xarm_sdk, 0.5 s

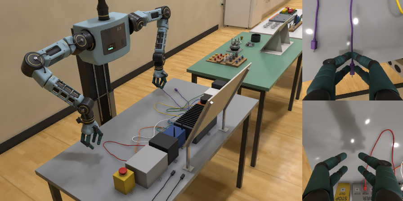R 301 -422 121, 0 0 -100, -1 100 0, 25, tips 18 -21 131, 19 21 131, -19 21 131, -19 -21 131. L 150 362 67, 0 0 -100, -29 -96 0, 0, tips 19 2 130, 19 -7 132, -19 -12 130, -19 10 130. Base. Camera 1325 -1191 1051, -55 68 -49, 79 61 -6
right.set_servo_cartesian([301.2, -422.4, 121.3, -180.0, 0.1, -179.6])
right.set_gripper_position(192)
right.move_thumb(18.4, -20.7, 130.9)
right.move_index(18.6, 20.7, 130.6)
right.move_middle(-18.6, 20.8, 131.0)
right.move_ring(-18.6, -20.6, 130.9)
left.set_servo_cartesian([150.4, 362.1, 67.3, -179.7, 0.0, -17.2])
left.set_gripper_position(0)
left.move_thumb(18.7, 1.9, 130.3)
left.move_index(18.6, -6.9, 131.9)
left.move_middle(-18.6, -11.8, 130.2)
left.move_ring(-18.6, 10.3, 130.0)
base.move(0.0, 0.0, 0.0)

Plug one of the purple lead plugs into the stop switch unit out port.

right.set_servo_cartesian([301.5, -422.5, 121.0, -180.1, 0.0, -179.6])
right.set_gripper_position(191)
right.move_index(18.6, 20.0, 130.6)
right.move_middle(-18.6, 20.3, 131.2)
right.move_ring(-18.6, -20.3, 130.9)
left.set_servo_cartesian([136.0, 210.7, 66.1, -180.2, 0.3, -1.9])
left.set_gripper_position(4)
left.move_thumb(18.7, -26.8, 108.6)
left.move_index(18.6, 36.9, 92.5)
left.move_middle(-18.6, 28.5, 98.4)
left.move_ring(-18.6, -29.8, 98.2)
base.move(0.1, 0.0, 0.0)
